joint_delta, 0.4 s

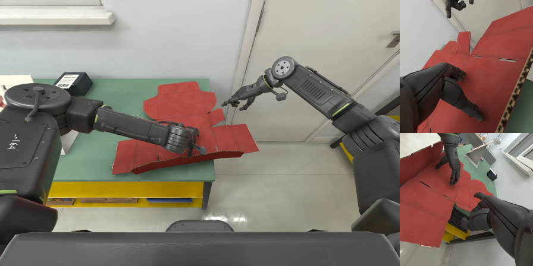R joints 68 43 -66 79 103 -71 -55, 565 -174 862, 0 1 -100, 13 99 1, 36, tips 15 43 99, 22 121 81, 4 62 94, -10 55 89, -27 45 76. L joints 86 29 -115 120 32 -67 95, 446 26 782, 0 0 -100, -96 28 0, 81, tips 13 10 103, 18 -89 104, 3 -85 107, -11 -90 102, -24 -88 86. Torso joints 646. Base. Head 0 54. Camera 127 -1 1306, 58 0 -81, 0 -100 0

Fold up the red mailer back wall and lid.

R488492512411533527449512t499498502i500500500m500523503r498521504l490516504 L492497507511498459536500t500500500m500496498 B500500500 E500500
